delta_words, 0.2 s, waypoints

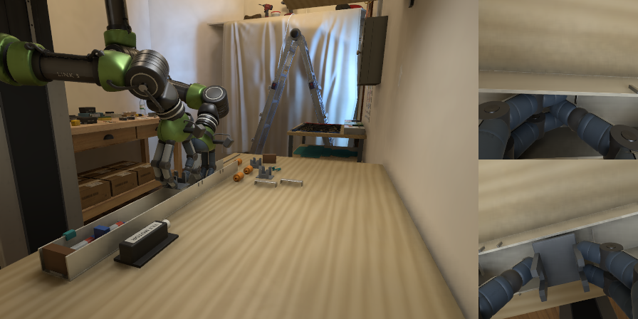R -143 184 609, -1 100 -2, -51 -2 -86, 34, tips 0 -26 144, 12 24 146, -12 28 146. L -102 230 723, -3 99 -11, -37 -11 -92, 0, tips 0 1 142, 12 -1 144, -12 1 144. Base. Camera 246, 0 22 97, 100 0 0

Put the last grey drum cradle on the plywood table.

R up 3 tipleft 1 close 15t500525490i500478492m500478493 L left 2 down 8 away 2 tipaway 0 open 1t500481488i500513493m500515492 B500500500
